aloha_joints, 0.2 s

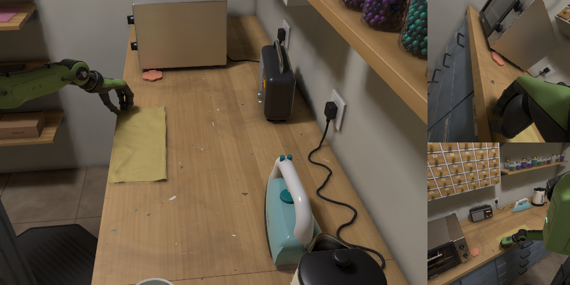R joints -29 9 111 -37 -4, 341 -213 17, 15 -17 -97, 98 15 13, 12, tips 15 34 124, 21 60 125, 4 61 125, -12 59 122. Torso joints 930. Camera -328 -1134 692, 63 51 -59, 63 -78 0
[-0.504, 0.156, 1.939, -0.644, -0.076, 0.12, 0.015, 0.034, 0.124, 0.021, 0.060, 0.125, 0.004, 0.061, 0.125, -0.012, 0.059, 0.122, 0.930]

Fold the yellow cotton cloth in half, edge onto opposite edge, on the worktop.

[-0.505, 0.156, 1.935, -0.637, -0.072, 0.05, 0.015, 0.039, 0.122, 0.021, 0.056, 0.124, 0.004, 0.060, 0.124, -0.012, 0.056, 0.122, 0.930]
